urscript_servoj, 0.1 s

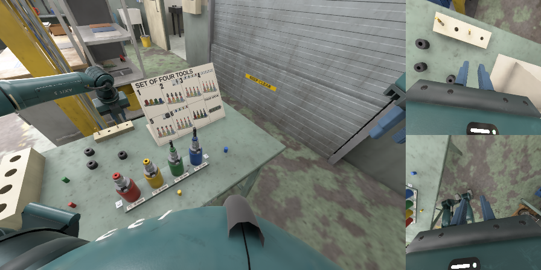R joints 112 67 -88 109 -74 108 -129, 393 -323 1104, 0 0 -100, -12 -99 1, 31. L joints 95 66 -106 85 -103 74 -108, 515 479 914, 18 22 -96, 77 -64 -1, 22. Torso joints 388. Base. Head 12 46. Camera 108 17 1317, 68 14 -72, 21 -98 0
servoj([1.9496, 1.1745, -1.5361, 1.9067, -1.2983, 1.8864, -2.2446]) # right
rq_move(184) # right
servoj([1.6550, 1.1578, -1.8429, 1.4840, -1.8022, 1.2863, -1.8822]) # left
rq_move(203) # left
set_torso([0.388])
set_base([0.000, 0.000, 0.0000])
set_head([0.2079, 0.8011])

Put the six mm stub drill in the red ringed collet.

servoj([1.6002, 1.1278, -1.8305, 1.2917, -1.7588, 1.1957, -2.0764]) # left
set_head([0.2064, 0.7995])
